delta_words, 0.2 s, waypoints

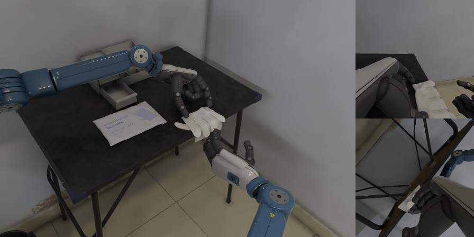R 192 692 704, 20 2 98, -98 7 20, 75, tips 21 17 177, 30 113 178, 6 114 178, -17 114 173, -40 118 155. L 84 664 864, 42 72 -56, -79 -2 -61, 60, tips 21 -11 177, 21 -122 178, 9 -61 105, -14 -57 93, -30 -55 84. Camera 683, 1 64 77, 100 -2 0

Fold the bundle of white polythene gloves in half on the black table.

R down 5 away 3 tipaway 6 ccw 1 tipright 20 close 5t500501500i500499500m500499500r500500500l500499500 L down 3 near 1 tipaway 0 open 1t497501500i500500499m500500500l501500499
